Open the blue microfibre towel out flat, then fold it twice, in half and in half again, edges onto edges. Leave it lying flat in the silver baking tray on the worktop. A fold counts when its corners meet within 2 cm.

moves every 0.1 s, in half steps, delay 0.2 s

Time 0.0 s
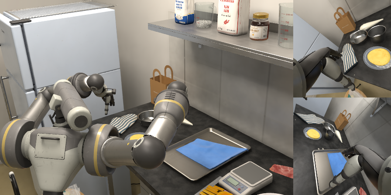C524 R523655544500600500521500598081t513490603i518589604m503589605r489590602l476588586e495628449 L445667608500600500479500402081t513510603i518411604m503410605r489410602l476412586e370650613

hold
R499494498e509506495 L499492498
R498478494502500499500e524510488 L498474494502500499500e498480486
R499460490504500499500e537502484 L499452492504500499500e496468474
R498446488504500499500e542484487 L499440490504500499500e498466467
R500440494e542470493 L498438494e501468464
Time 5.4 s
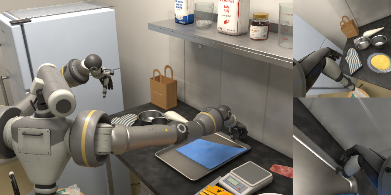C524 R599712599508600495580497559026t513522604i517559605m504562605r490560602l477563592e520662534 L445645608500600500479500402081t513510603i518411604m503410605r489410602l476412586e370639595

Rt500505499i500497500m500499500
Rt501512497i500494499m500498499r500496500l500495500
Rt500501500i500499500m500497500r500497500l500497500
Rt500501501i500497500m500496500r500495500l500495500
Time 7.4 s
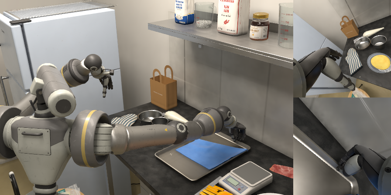C524 R598713599508600495580497559003t512528604i517543605m503544605r490542601l476542592e520662534 L445645608500600500479500402081t513510603i518411604m503410605r489410602l476412586e370639595

Lt500499501i500502501m500502500r500502500l500501501
R490502501500498500500 L503504495500506500500t500496501m500501500
R477502501500496500500 L505508488501512502500t500489503i500505502m500503501r500505500l500503502e492496502
R461502498501492502500 L508514479503514501500t500497501i500502501m500503500r500502500l500501501e486488502
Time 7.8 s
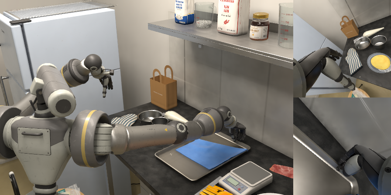C524 R598713599508600495580497559003t512529603i517543605m502544605r490543601l476541592e520662534 L445645608500600500479500402081t513509604i518412605m503411605r489411602l476413586e370639595

R451502497501490502500 L510518474503516501500t500495501i500502501m500501500r500504500l500503502e486482502
R441502498500488500500 L511522469501516502500t500487501i500505501m500503500r500503500l500503502e488482502
R434502498500486500500 L512524467501514502500t500500499i500501500m500502500l500502501e492482501
R432502497501486502500 L514526464503514501500t500501499i500500499m500504500r500504500l500503501e494482500
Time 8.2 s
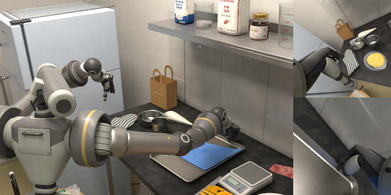C524 R590713599508600496576496564002t512529603i517544605m502544605r490542601l476541592e523669523 L447648603499600502468501405075t513502605i518416606m503414605r490415602l477416588e368637596

R434502496499486503500e512502452 L513526462503516501500t500503498i500498498m500504499r500505500l500503501e495480497
R434502496498486501500t503526488i499483491m502491495r500499500 L512526465501516502500t500499499i500502498m500504499r500505500l500503501e495478497
R434502496500486500500 L512526467501514502500t500497500i500505499m500505500r500505500l500502501e499476496
R433502494501486502500 L514526464501514502500t500497500i500501499m500506500r500504500e501476497
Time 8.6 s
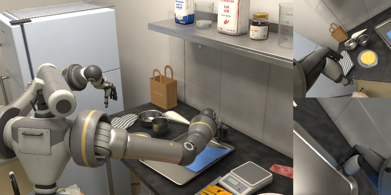C524 R574713599509600496568497573002t513529603i517544605m503544605r490542601l476541592e526672510 L450654595498600503457502410066t513499604i517421606m503419605r490421602l477423591e366631595

R433502494501486502500 L516526464501516502500t500495500i500503500m500506501r500504500l499501500e505478496
R433502494501486502500 L514526464501516502500i500504500m500505500r500504500l499502500e508490498
R431502495500486500500 L512524465503514501500t500495500i500505500m500505500r500504500l500504500
R431502495498486501500 L514526464503514501500t500496500i500504500m500505500r500504500l500503500
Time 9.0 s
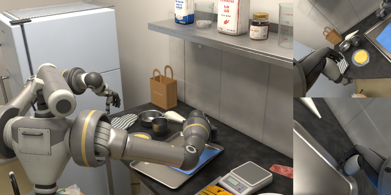C524 R562713598509600498562496579002t513529603i518544605m505544605r490542601l476541592e527672504 L452659588496600504448502415058t513495604i517424605m504425605r490426602l477425591e367628595

R433502494499486503500 L514526466501516502500t500495500i500504500m500505500r500504500l500504500
R437502493501486502500 L513524469501516502500t500496500i500505500m500504500r500504500l500503500
R443502493500488500500 L510520472503514501500t500495500i500505500m500504500r500504500l500504500
R455502496500492500500 L509516476503514501500t500496500i500505500m500504500r500504500l500504500
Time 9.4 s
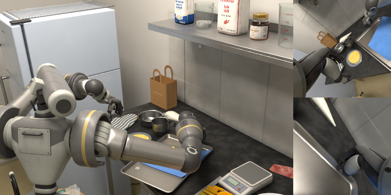C524 R548713597509600498553497584002t514529603i518544605m505544605r490542601l476541592e528671499 L455665581496600506439502421047t513490604i517430605m504431605r490431602l477430591e370629594

R470502497501494502500 L507512483501514502500t500493500m500502500
R485502499 L504508492500510500500t499500500i500501500r500501500l500501500
R494502500 Lt500496500i500503500m500502500r500501500
Lt500501500i500501500m500501500
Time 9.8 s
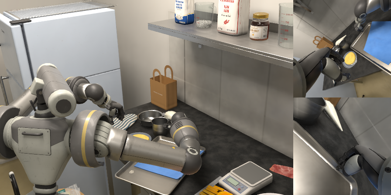C524 R539713596509600499548497588002t513529603i518544605m505544605r489542601l476541592e528670496 L457668576496600508431503428036t513484604i517435605m504435605r490435602l477434591e372632594

Lt500501500
R500502500
R497502497500498500500
R493502492500496500500
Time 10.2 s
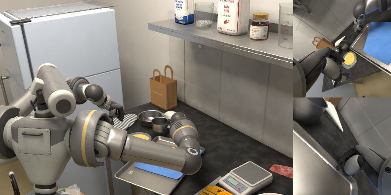C524 R539713596509600499548497588002t513529603i518544605m505544605r489542601l476541592e528670496 L457668576496600508431503428036t512485604i517437605m504436605r490436602l477434591e372632594

R489502487500494500500
R484502482500492500500
R486502483500492500500
R490502488501494502500t501519493i498486494m499493496
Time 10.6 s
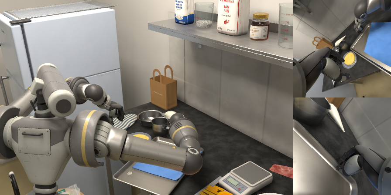C524 R537713594509600499545497589002t514529603i518545605m505544605r490541601l476541592e529669495 L456668576496600508431503428036t512485604i517436605m504436605r490436602l477434591e372632594

Rt500507498i499495498m500497499
Rt500499500i500500499m501500500r500501500
Ri500500499m500501500l500501500
Rt500499500i500500499m500501500r500502500l500502500
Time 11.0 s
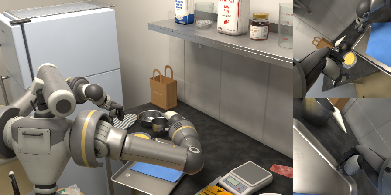C524 R535713592509600500542497591005t514528604i518546606m505545606r490541601l476541592e530666492 L456668576496600508431503428036t512485604i517436605m504436605r490436602l477434591e372632594

Ri500501500r500502500
R500500500t500498499i500501500m501502499r500504501l500503500
R500496500t499495500i500506500m501507500r500505500l500505500
R502490499i500507500m499508500r500509501l500508500
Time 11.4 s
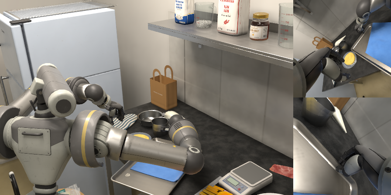C524 R535713592509600500542497591008t514527604i519548605m505547606r490544601l476544592e530666492 L456668576496600508431503428036t512485604i517436605m504436605r490436602l477434591e372632594

Rt499498501i499505500m498505500r500508501l501507500
Rt499501501r500506501l500506500
R501500502i499500500l500505500 L500500500
Rl500504500
